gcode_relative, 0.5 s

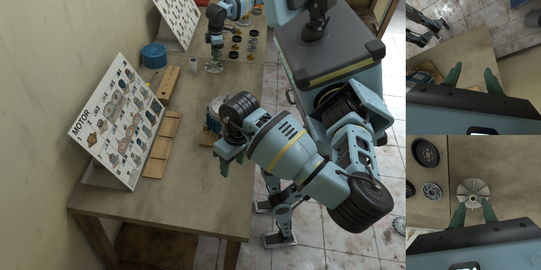R 353 -426 69, 0 0 -100, -9 100 0, 36. L 394 348 230, 0 0 -100, 77 64 0, 52. Base. Camera 521 858 927, -6 -67 -74, -100 8 1

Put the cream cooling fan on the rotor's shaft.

T1 G91 G1 X1.3 Y0.2 Z-24.9 A0.0 B0.0 C0.0 S40.8
